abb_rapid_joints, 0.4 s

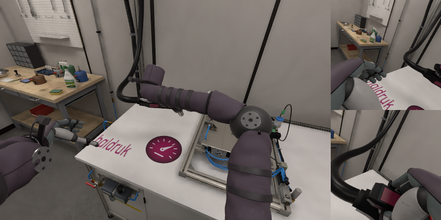R joints 27 34 56 89 -93 56 85, 769 -213 356, 30 10 -95, 86 -45 23, 0, tips 15 41 136, 22 50 140, 4 39 137, -12 44 136, -28 61 121. L joints 19 -15 40 129 -5 7 59, 528 71 394, 31 -73 -60, -93 -37 -3, 114, tips 15 24 137, 21 -109 141, 4 -109 141, -13 -110 136, -28 -111 118. Torso joints 542. Camera 57 -33 756, 78 -31 -55, -37 -93 0
T_ROB_R: MoveAbsJ [27.0,34.4,55.9,88.7,-93.3,55.9,84.7], vmax, fine, tool0;
T_ROB_R: g_MoveTo 0.0;
T_ROB_R: Set_thumb [14.9,41.4,136.1];
T_ROB_R: Set_index [22.4,49.5,139.6];
T_ROB_R: Set_middle [4.2,39.5,137.1];
T_ROB_R: Set_ring [-12.1,44.1,135.5];
T_ROB_R: Set_little [-28.1,61.3,120.9];
T_ROB_L: MoveAbsJ [18.8,-15.0,39.6,129.0,-5.1,7.1,59.0], vmax, fine, tool0;
T_ROB_L: g_MoveTo 114.2;
T_ROB_L: Set_thumb [15.0,24.4,137.4];
T_ROB_L: Set_index [21.1,-109.3,140.6];
T_ROB_L: Set_middle [4.0,-109.3,140.5];
T_ROB_L: Set_ring [-12.6,-110.0,135.9];
T_ROB_L: Set_little [-28.0,-111.1,118.1];
Set_torso [541.6];

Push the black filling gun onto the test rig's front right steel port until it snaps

T_ROB_R: MoveAbsJ [44.0,22.8,69.6,88.0,-73.3,47.2,71.4], vmax, fine, tool0;
T_ROB_R: Set_thumb [18.9,68.9,123.5];
T_ROB_R: Set_index [18.6,32.0,131.6];
T_ROB_R: Set_middle [4.5,36.8,135.5];
T_ROB_R: Set_ring [-12.0,40.1,133.3];
T_ROB_R: Set_little [-28.0,58.1,120.4];
T_ROB_L: MoveAbsJ [19.0,-15.0,39.8,129.3,-5.2,6.8,59.0], vmax, fine, tool0;
Set_torso [543.5];
